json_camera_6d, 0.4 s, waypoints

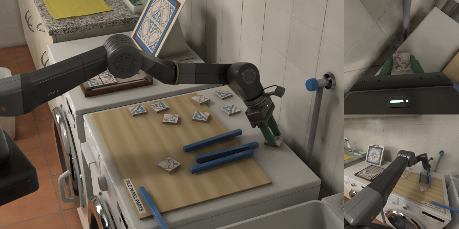R 316 70 1571, 46 84 29, -40 49 -77, 48. Base. Camera 928, -1 -84 -54
{"arm": {"position": [0.316, 0.070, 1.571], "rotation": [0.790, -0.241, -0.564, -0.401, 0.492, -0.773], "gripper": 0.048}, "base": [0.000, 0.000, 0.000]}

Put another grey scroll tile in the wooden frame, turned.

{"arm": {"position": [0.284, 0.009, 1.567], "rotation": [0.799, -0.256, -0.544, -0.371, 0.502, -0.781], "gripper": 0.038}, "base": [0.000, 0.000, 0.000]}
